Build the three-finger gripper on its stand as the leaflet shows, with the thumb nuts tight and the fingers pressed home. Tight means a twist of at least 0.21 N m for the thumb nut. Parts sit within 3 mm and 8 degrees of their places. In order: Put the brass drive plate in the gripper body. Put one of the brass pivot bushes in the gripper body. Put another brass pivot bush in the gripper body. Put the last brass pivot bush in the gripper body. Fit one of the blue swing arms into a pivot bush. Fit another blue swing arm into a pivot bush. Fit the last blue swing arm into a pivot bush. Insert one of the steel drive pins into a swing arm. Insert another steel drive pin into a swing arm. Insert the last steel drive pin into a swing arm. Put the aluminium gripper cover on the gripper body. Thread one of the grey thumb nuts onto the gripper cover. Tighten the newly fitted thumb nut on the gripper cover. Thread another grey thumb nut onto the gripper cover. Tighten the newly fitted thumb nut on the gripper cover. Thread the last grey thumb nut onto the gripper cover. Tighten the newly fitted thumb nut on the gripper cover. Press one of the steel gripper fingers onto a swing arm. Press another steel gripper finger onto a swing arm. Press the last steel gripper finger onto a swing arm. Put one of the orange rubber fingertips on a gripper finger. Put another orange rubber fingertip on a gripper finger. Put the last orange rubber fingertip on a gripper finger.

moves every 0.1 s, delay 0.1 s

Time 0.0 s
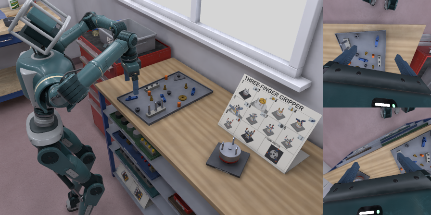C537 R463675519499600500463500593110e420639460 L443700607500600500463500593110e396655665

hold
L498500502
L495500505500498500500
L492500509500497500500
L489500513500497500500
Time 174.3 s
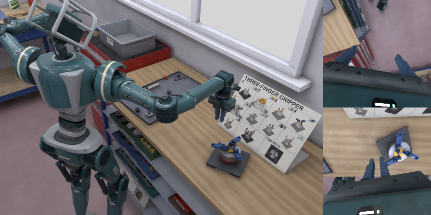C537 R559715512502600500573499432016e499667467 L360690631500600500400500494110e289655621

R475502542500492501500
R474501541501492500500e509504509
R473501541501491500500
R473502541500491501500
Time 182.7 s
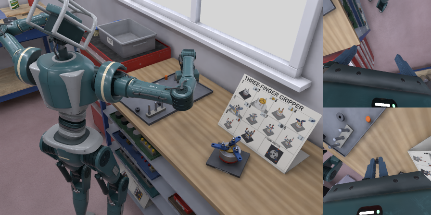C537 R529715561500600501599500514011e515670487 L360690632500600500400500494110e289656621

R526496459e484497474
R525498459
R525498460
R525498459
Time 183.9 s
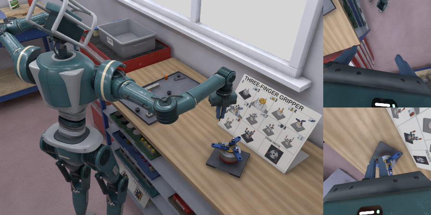C537 R562711506499600502599500516011e499669467 L360690632500600500400500494110e289655621

R525501462
R523510465
R517523474
R510532485
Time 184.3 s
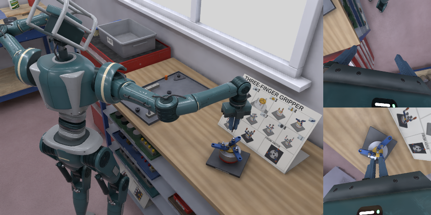C537 R572712488499600501599500516011e501668468 L360690632500600500400500494110e289656621

R504531494
R501525499e500508499
R500517501500499500500
R500511501
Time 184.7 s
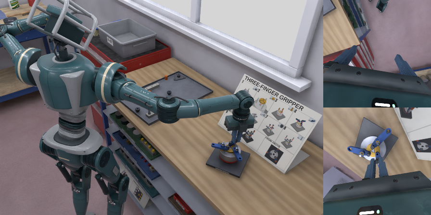C537 R575725484500600501599500516011e502670469 L360690632500600500400500494110e289655621

R500505500
hold
hold
hold
R500500501
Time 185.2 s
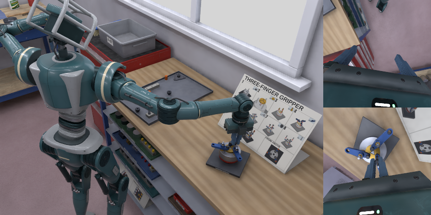C537 R575728484500600501599500517011e502671469 L360690632500600500400500494110e289655621

hold
R501500501
R501501501
R500502500
R499503500
R499503500
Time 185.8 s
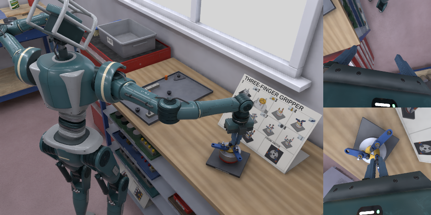C537 R575728485499600501599500517011e502671469 L360690632500600500400500494110e289655621

R500503500
hold
R500502500
R500502500
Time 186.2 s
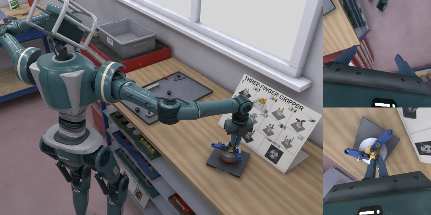C537 R575730485500600501599500517011e502671469 L360690632500600500400500494110e289655621

R500502500
R500502500
hold
R500501501
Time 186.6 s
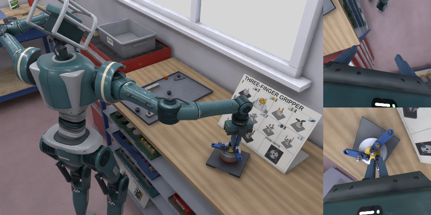C537 R575731485500600501599500517011e502671469 L360690632500600500400500494110e289655621

R499502501
R499503500
R500503499
R501503500
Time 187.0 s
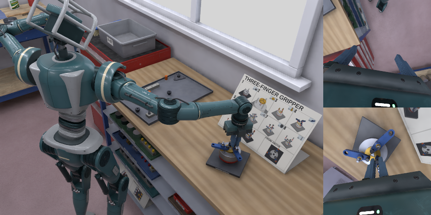C537 R575731485499600501599500517011e502672469 L360690632500600500400500494110e289655621

R500503500
R500503500
R500503500
R500502500
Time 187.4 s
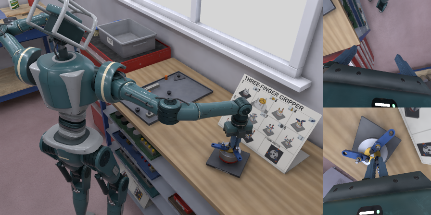C537 R575733485500600501599500517011e502672469 L360690632500600500400500494110e289655621

R500502500
R500502500
R500503500
R500503500
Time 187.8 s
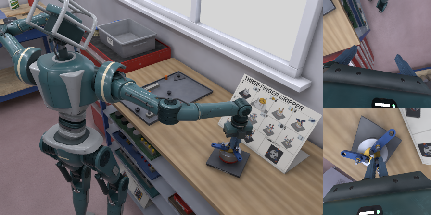C537 R575734485500600501599500517011e502672469 L360690632500600500400500494110e289655621

R500503500
hold
R501505500
R501506500
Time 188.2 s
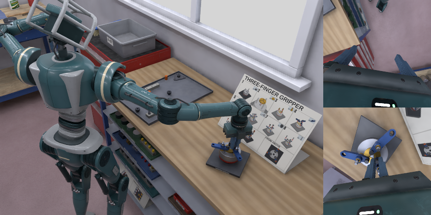C537 R575734485500600501599500517011e502672469 L360690632500600500400500494110e289655621

R501501500
hold
hold
hold
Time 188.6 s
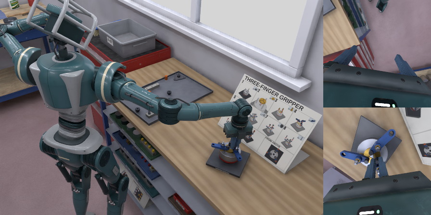C537 R575734485500600501599500517011e502672470 L360690632500600500400500494110e289655621

hold
hold
R500501500500500500514
R500500500500500500505
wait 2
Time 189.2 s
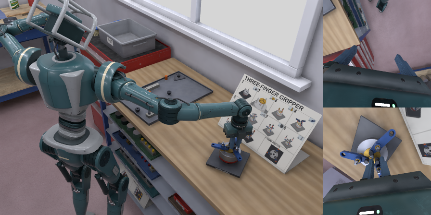C537 R575734485500600501599500517017e502672470 L360690632500600500400500494110e289655621

hold
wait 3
R500496500
R500492500
R500486500
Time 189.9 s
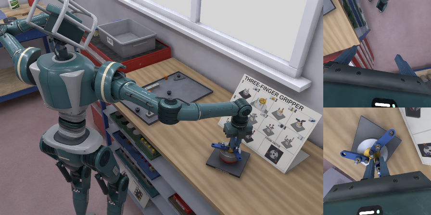C537 R575734485500600501599500517016e502672470 L360690632500600500400500494110e289655621

R499479500
R499470504
R497465509
R494472523500496500500
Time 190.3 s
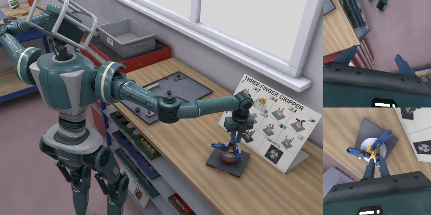C537 R575724485500600501599500517016e502669469 L360690632500600500400500494110e289655621

R491482536500492500522e503500503
R489492544500489500500
R488499546500487500500
R487502547500486500500
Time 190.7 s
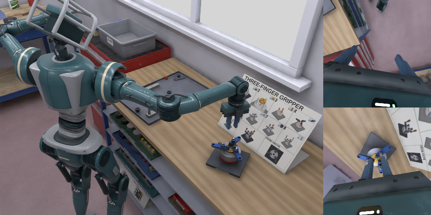C537 R571715499500600501596500527028e503668470 L360690632500600500400500494110e289655621

R486503546501487500500
R487503546501487501500
R487503545500487501500
R487503546500486500500e513506517
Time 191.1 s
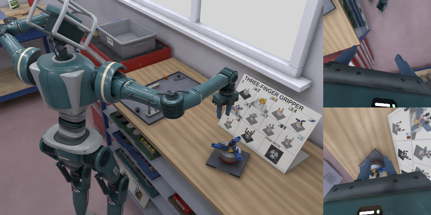C537 R566716520500600501589500546038e506668474 L360690632500600500400500494110e289655621

R487503546501486500500
R487503547501487500500
R487504546500487500500
R488504544500487500500
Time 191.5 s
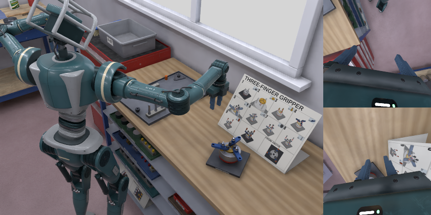C537 R560718541499600501577500564038e512670483 L360690632500600500400500494110e289655621

R489504540500489500500
R492503532501491500500
R495502523501493500500
R496501515500495500500
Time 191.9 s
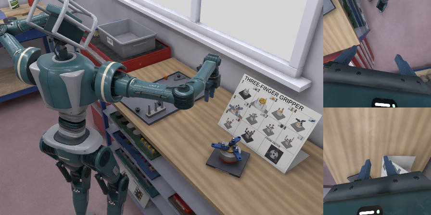C537 R555719558499600501565500576038e518672494 L360690632500600500400500494110e289655621

R497500509500497500500
R499500504
hold
hold
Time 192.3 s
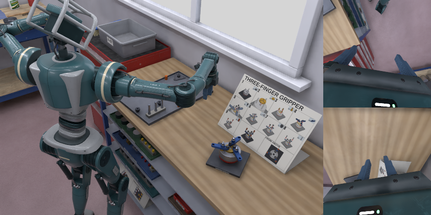C537 R554719563499600501561500579038e519672497 L360690632500600500400500494110e289655621

hold
B500505500
B499513500
B498519500
B498518500
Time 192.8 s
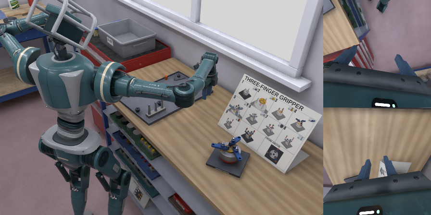C537 R552720564499600501561500579038e516672498 L359690632499600500400499494110e286655622

B499512500
B500504503
B502501513
B504503527
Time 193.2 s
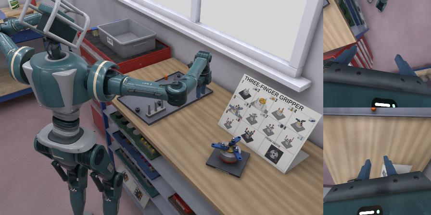C537 R546719566499600501561499580038e511672500 L352690634500600500400500494110e281655623

B506506542
B508508554
B509509562
R500500500 B509510567
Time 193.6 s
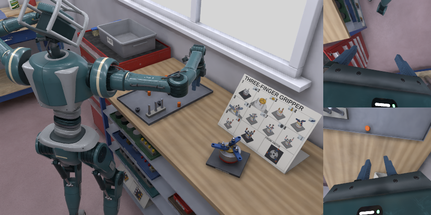C537 R540719589499600501551499586038e513672519 L339690633500600500402500482110e270655614

B509510570
B509510568
B508509562
B507508553
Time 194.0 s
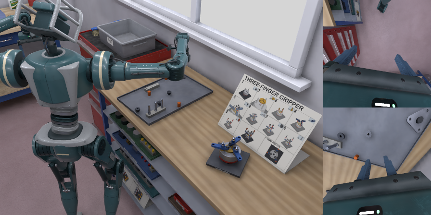C537 R522719627499600501531500595038e511672552 L317690627500600500408500462110e252655594

B506506542
B504504529
B502502514
hold
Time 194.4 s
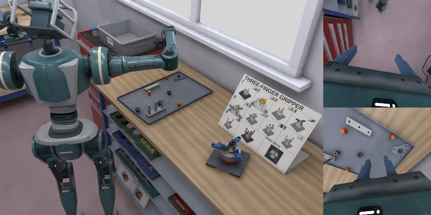C537 R507719648499600500518500598038e505672573 L303690622500600500414500449110e244655579

hold
hold
hold
R501501502
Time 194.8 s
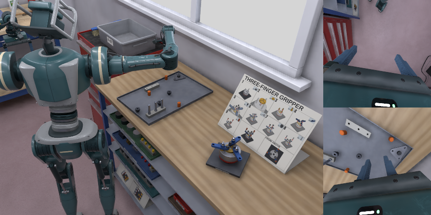C537 R506720649499600501518500598038e505672574 L303690621500600500414500449110e244655579

R504502505
R508504510
R512506515
R515508521
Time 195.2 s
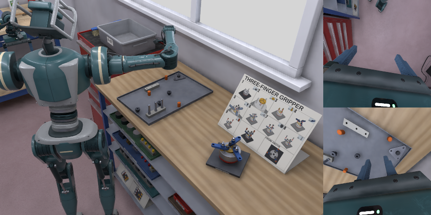C537 R508720651499600501518500598038e505673576 L302690621500600500414500449110e244655579

R518510525
R521513528500499500500
R522517530
R521523527
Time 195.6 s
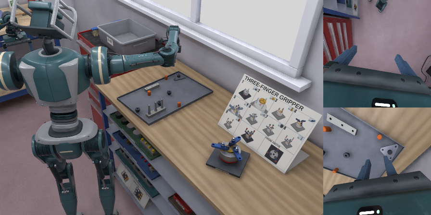C537 R516725662498600500517500599038e502675588 L302690621500600500414500449110e244655579

R518527522
R512530514
R506532508
R502529504501499499500
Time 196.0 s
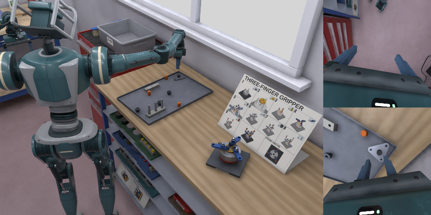C537 R523737671498600500517500599038e495680602 L302690621500600500414500449110e244655579

R500523502
R500515501
R500509500
hold
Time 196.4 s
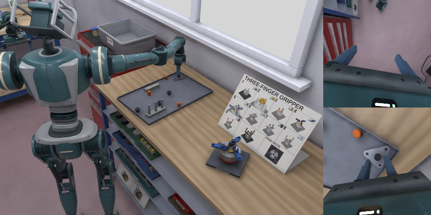C537 R524747672499600501516500599038e493683605 L302690621500600500414500449110e244655579

hold
hold
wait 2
R501501500
R501501501
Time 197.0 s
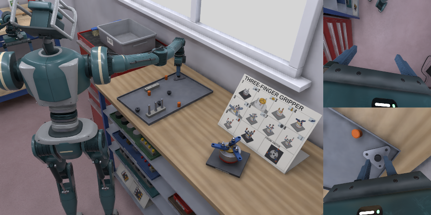C537 R524748672499600501516499599038e493684604 L302690621500600500414500449110e244655579

R501502501
R501503500
R501506500
R501507500
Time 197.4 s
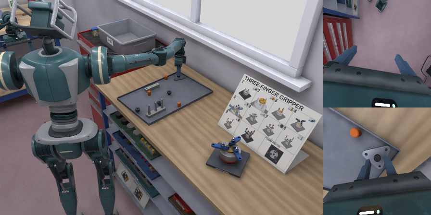C537 R525749672499600501516499599038e493684605 L302690621500600500414500449110e244655579

R500507501
R500507501
R500506500
R500504500
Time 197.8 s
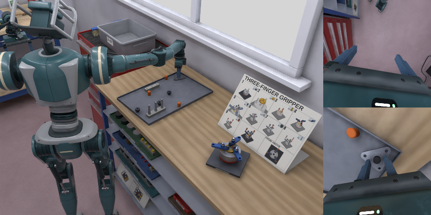C537 R525752673499600501516500599038e491686606 L302690621500600500414500449110e244655579

R500503500
R500502500
hold
hold
R500500500500500500462
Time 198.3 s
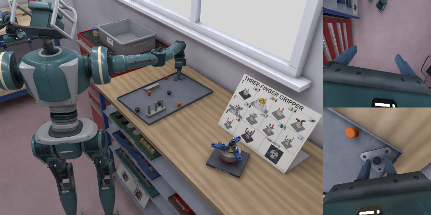C537 R525753673499600501516499599038e491686607 L302690621500600500414500449110e244655579

hold
hold
hold
hold
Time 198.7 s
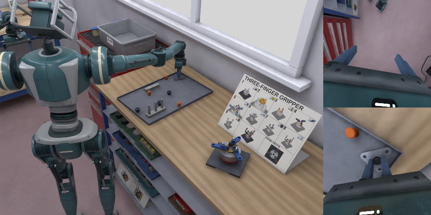C537 R525753673499600501516499599021e491686607 L302690621500600500414500449110e244655579

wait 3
R500497500
R500492500
R501484500
R501477500
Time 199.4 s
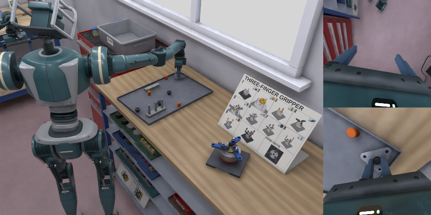C537 R525751673499600501516499599021e491686606 L303690621500600500414500449110e244655579

R500468500
R498461500
R492458493499503500500
R485460485499505500500
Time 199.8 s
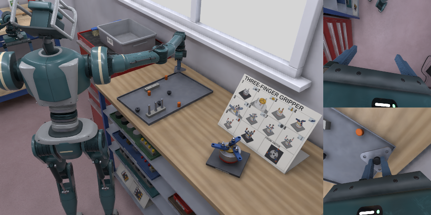C537 R524736672499600501516499599021e494680604 L302690621500600500414500449110e244655579

R479467475500506500500
R475475469500506501500
R474480468499505501500
R476482471499505501500
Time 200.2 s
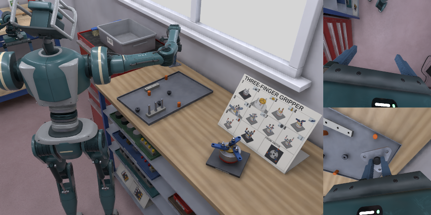C537 R515722661499600501525499597021e501675589 L303690621500600500414500449110e244655579

R480485476499504501500
R484490482500503501500
R488494488500502501500
R493496493
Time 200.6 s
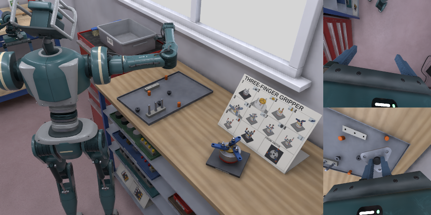C537 R506717652499600501530499595021e504673578 L302690621500600500414500449110e244655579

R497497497499501500500
R499499499
R500500500500500500500
hold
B499500498
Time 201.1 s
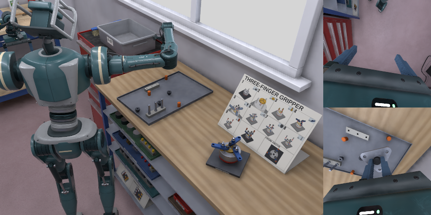C537 R505716650499600500531500595021e505672576 L302690621500600500414500449110e244655579

B496497489
B491494472
B485491456
B482489448
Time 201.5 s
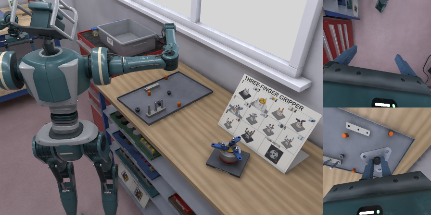C537 R510716644499600500535500594021e507672569 L307690623500600500412500452110e246655582

B483489450
B487492461
B494496480
B497497489
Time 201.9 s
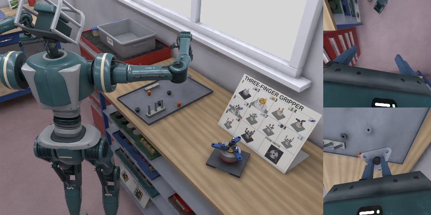C537 R528716617499600501547500588021e514672542 L323690624500600500406500465110e258655594

B495494479
B490490462
B486486450
B485486448
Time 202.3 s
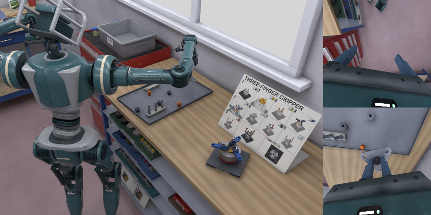C537 R536716602499600500554500584021e517672530 L332690625500600500404500473110e265655599

B487488456
B492493473
B497496488
B497495485
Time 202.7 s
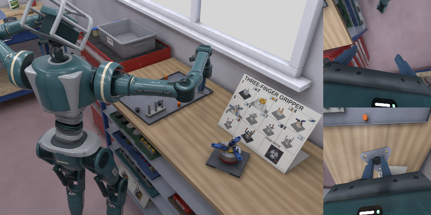C537 R548716574499600501565500576021e519672505 L349690624500600500401500485110e279655607

B493490469
B489485453
B488483447
B489484453
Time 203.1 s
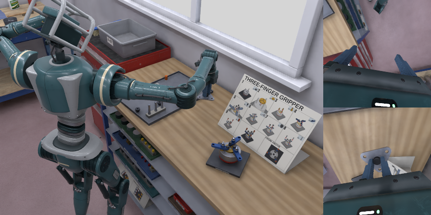C537 R554716556499600500571500570021e520672490 L361690623500600500400500494110e289655612

B492489466
B497495484
hold
hold
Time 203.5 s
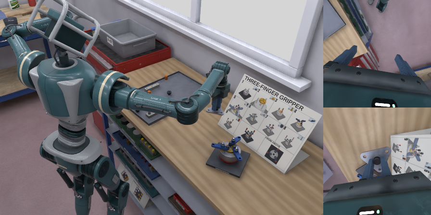C537 R560716532499600501579500562021e519672471 L375690620500600500400500505110e303655617

hold
hold
hold
hold
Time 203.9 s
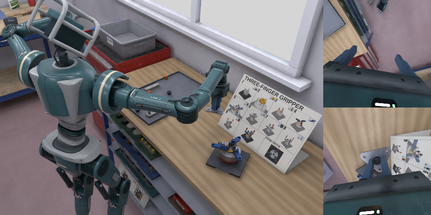C537 R560716533499600501578500562021e519672472 L375690620500600500400500505110e302655617

hold
R501500496
R502500492500501500500
R503500485
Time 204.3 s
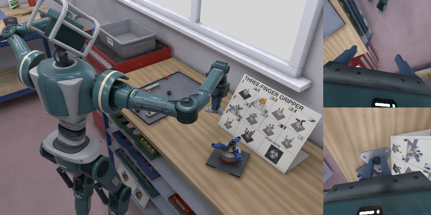C537 R560716533499600501578500562021e519672471 L375690620500600500400500505110e302655617

R505499478500502500500
R507498471500503500500
R509498464500504500500
R512499458500504500500
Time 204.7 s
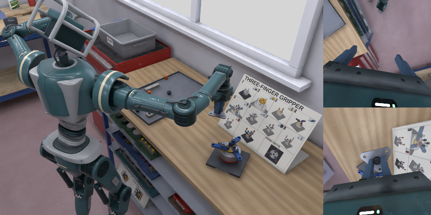C537 R562715523499600501580500560021e516671465 L375690620500600500400500505110e302655617

R513499455500504500500
R512499454500504500500
R511500454500504500500
R510503457500504500500
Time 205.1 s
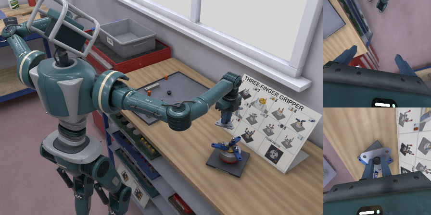C537 R568715504499600501584500554021e510668456 L375690620500600500400500505110e302655617

R508508464499504500500e491500489
R506514477499503499500
R503518489500502499500
R501515496500502500500
